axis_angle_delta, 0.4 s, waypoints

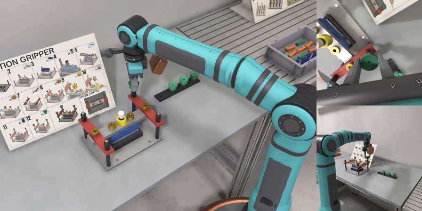R 620 161 162, 1 0 -100, 90 -44 1, 38. Base. Camera -172 697 1031, 54 -45 -72, -60 -80 4

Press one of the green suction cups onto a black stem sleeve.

position: 0.0 0.0 0.3; rotation: 0.34 0.93 -0.18 0.5; gripper: 5.4
base: 0.0 0.0 0.0
